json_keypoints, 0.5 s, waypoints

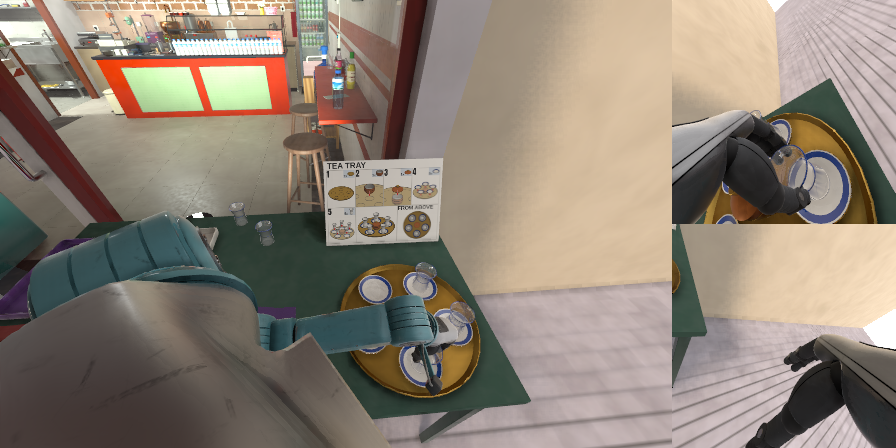R 383 -277 211, 0 0 -100, 100 0 0, 96, tips 15 -12 123, 21 106 124, 4 106 125. L 385 111 91, -4 1 -100, -98 21 4, 44, tips 15 -13 124, 21 -73 125, 4 -72 125. Base. Head 52 42. Camera 85 66 673, 46 59 -67, 79 -62 0
{"right": {"points": [382.9, -276.6, 330.7, 324.9, -276.6, 210.7, 440.9, -276.6, 210.6], "thumb": [15.0, -11.9, 123.1], "index": [21.2, 105.6, 124.3], "middle": [4.0, 106.1, 125.3]}, "left": {"points": [389.3, 110.4, 210.7, 353.5, 118.1, 92.0, 416.3, 104.8, 89.6], "thumb": [15.4, -13.3, 124.2], "index": [20.9, -72.9, 125.4], "middle": [4.0, -72.1, 125.1]}, "base": [0.0, 0.0, 0.000], "head": [0.908, 0.733]}

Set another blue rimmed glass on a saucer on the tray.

{"right": {"points": [382.9, -276.7, 330.7, 324.9, -276.7, 210.7, 440.9, -276.6, 210.7]}, "left": {"points": [389.3, 110.5, 207.7, 350.0, 118.8, 89.1, 419.9, 104.1, 86.5], "thumb": [15.3, -9.6, 124.3], "index": [21.1, -76.4, 125.6], "middle": [3.9, -76.2, 125.3]}}
